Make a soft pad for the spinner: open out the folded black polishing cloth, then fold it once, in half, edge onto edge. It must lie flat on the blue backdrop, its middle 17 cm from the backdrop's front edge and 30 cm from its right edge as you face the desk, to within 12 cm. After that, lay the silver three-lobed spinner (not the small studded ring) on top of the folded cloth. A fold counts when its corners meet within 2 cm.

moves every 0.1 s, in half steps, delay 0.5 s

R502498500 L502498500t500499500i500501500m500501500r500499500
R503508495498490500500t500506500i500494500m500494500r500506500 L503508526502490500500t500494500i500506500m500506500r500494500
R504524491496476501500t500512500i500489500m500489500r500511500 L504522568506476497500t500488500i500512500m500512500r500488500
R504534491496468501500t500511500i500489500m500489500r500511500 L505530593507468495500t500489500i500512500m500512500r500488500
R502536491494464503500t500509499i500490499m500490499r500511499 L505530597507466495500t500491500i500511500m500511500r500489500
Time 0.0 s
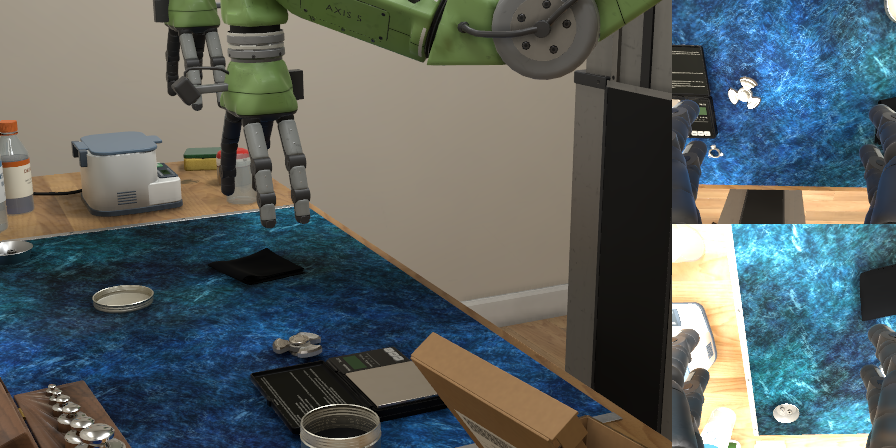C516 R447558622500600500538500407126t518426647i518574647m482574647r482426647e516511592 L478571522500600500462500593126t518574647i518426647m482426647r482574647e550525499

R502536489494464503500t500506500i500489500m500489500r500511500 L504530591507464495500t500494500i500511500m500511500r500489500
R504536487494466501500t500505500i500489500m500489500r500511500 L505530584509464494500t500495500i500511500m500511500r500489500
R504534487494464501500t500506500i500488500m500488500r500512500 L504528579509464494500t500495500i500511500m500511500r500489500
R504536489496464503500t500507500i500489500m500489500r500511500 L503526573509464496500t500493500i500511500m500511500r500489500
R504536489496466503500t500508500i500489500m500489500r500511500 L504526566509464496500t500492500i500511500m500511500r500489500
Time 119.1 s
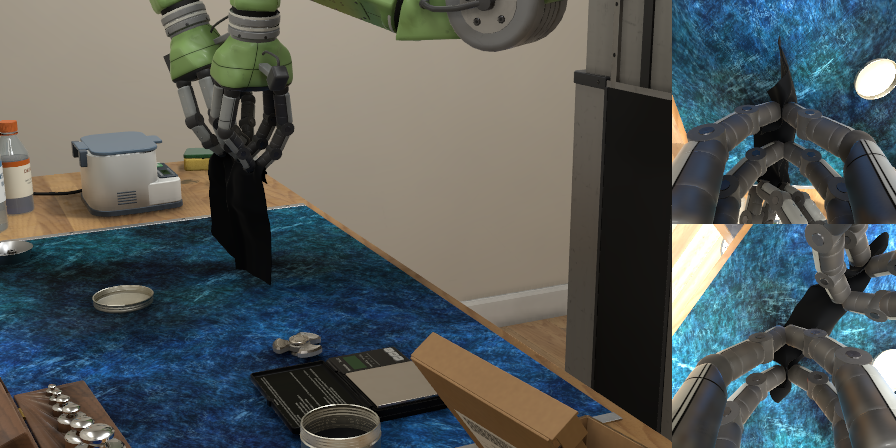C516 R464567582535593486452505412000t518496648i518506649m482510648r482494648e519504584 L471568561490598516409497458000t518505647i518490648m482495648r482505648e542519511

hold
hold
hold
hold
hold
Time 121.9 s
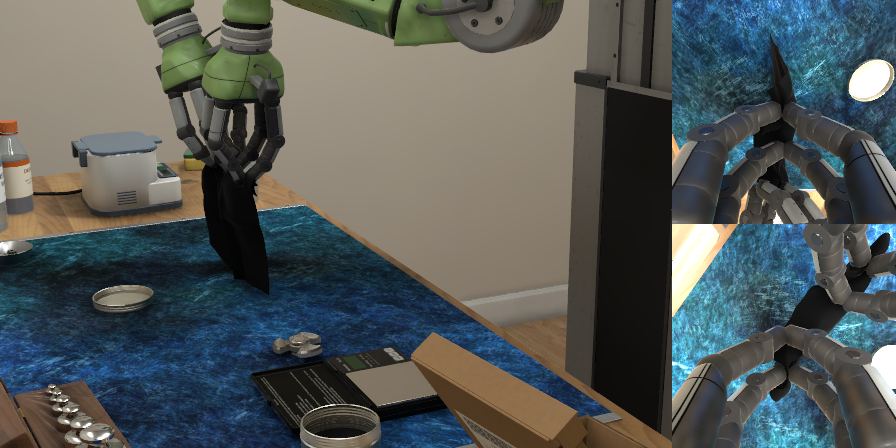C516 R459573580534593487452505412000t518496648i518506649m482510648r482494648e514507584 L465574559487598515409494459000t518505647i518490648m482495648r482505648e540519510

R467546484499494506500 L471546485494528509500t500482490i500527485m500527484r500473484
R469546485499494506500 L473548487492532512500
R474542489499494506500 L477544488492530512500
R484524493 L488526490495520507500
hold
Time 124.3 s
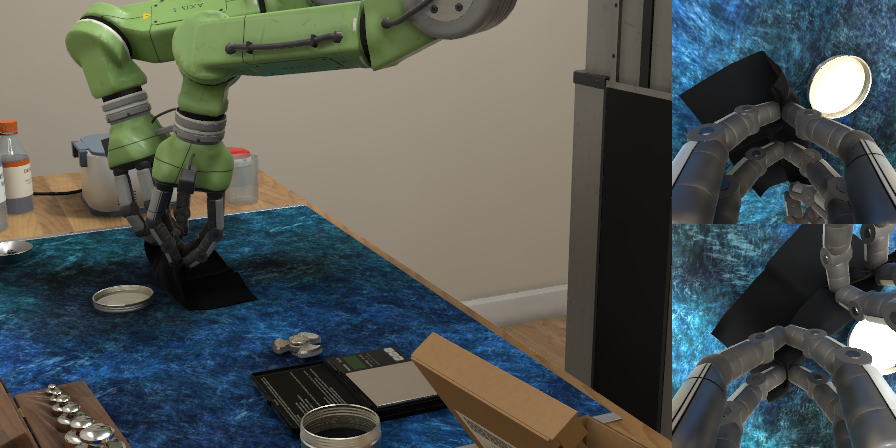C516 R442595573527596489458501409000t518496648i518506649m482510648r482494648e500514582 L450595552479597512402479498000t518505647i518490648m482495648r482505648e531516512

hold
hold
hold
hold
hold
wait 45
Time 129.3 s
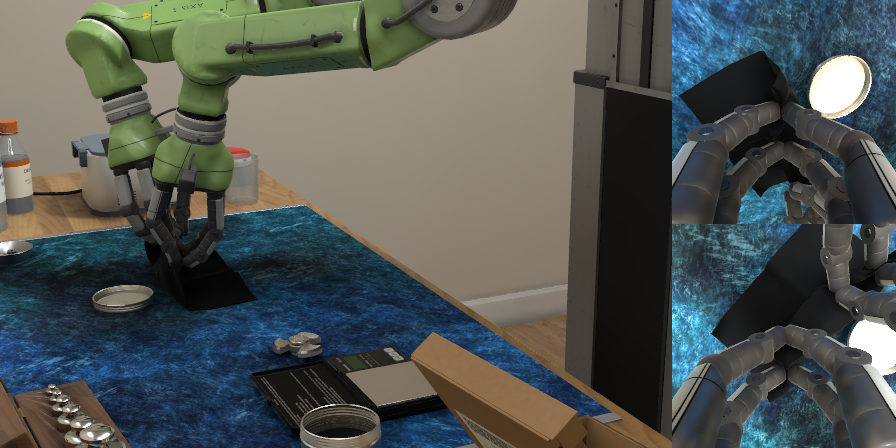C516 R442595573527596489458501409000t518496648i518506649m482510648r482494648e500514582 L450595552479597512402479498000t518505647i518490648m482495648r482505648e531516512

hold
hold
hold
hold
hold
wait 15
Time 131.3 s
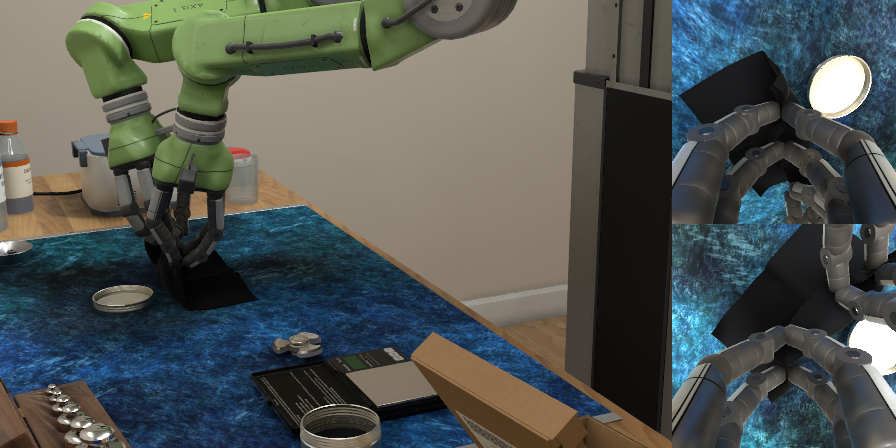C516 R442595573527596489458501409000t518496648i518506649m482510648r482494648e500514582 L450595552479597512402479498000t518505647i518490648m482495648r482505648e531516512

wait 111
R517504505498496500500 L518504507497512496500
R531510513498494498500 L533510514495524493500
R535512516498494498500 L539512515494530491500
R535512516498494498500 L539512513496530489500
R535510516 L537512514498526488500
R533510516499498496500 L535512514498522490500
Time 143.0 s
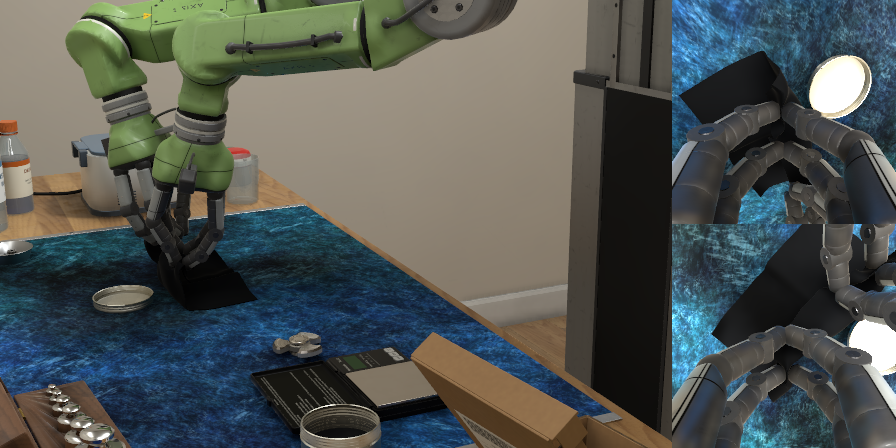C516 R444595574528595489460501408000t518496648i518506649m482510648r482494648e501514582 L452596553482598512402481504000t518505647i518490648m482495648r482505648e531516512

R527510513499500494500 L530514511498520490500
R522512508 L521514506500518490500
R511514504500500498500 L513516504499510492500
R502518502 L504518499
R498522498 L496520499499500496500
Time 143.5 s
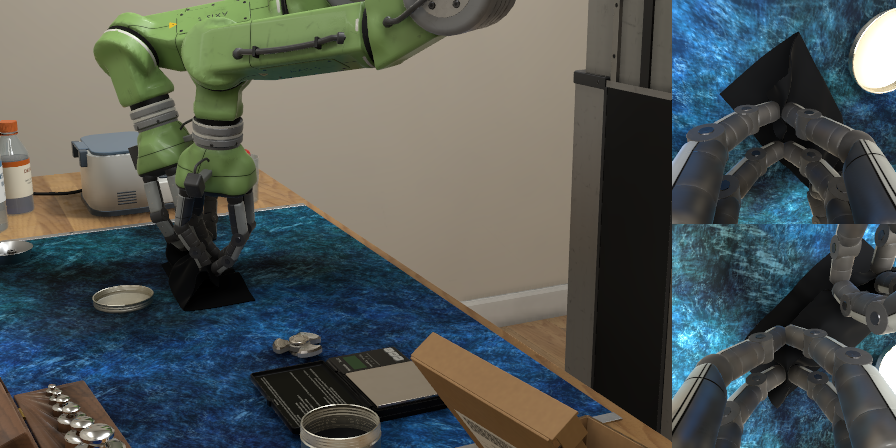C516 R452598578530595488463500407000t518496648i518506649m482510648r482494648e508517584 L461600557493599512404490527000t518505647i518490648m482495648r482505648e531516514

R497524496 L493520497499500496500
R495514497 L496510499t500490495i500516493m500516492r500484492
Lt500491496i500515494m500515493r500485493
Lt500490495i500516493m500516492r500484492
Lt500488495i500518492m500519491r500481491
